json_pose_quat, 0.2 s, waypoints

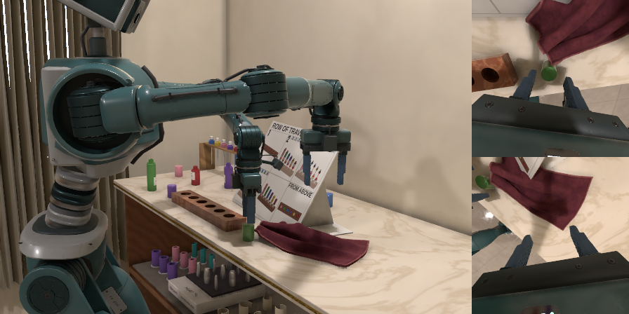R 545 -20 193, 0 0 -100, 100 -1 0, 70. L 382 107 69, 1 -2 -100, 4 -100 2, 52. Base. Camera 193 -1227 497, 11 97 -20, 99 -12 0
{"right": {"position": [0.545, -0.020, 0.193], "rotation": [0.000, -0.709, -0.705, 0.003], "gripper": 0.070}, "left": {"position": [0.382, 0.107, 0.069], "rotation": [0.010, 1.000, 0.022, 0.003], "gripper": 0.052}, "base": [0.000, 0.000, 0.000]}

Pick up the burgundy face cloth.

{"right": {"position": [0.550, 0.001, 0.086], "rotation": [-0.001, -0.909, -0.418, -0.001]}, "left": {"position": [0.382, 0.108, 0.069], "rotation": [0.010, 1.000, 0.021, 0.005]}, "base": [-0.001, 0.000, 0.000]}
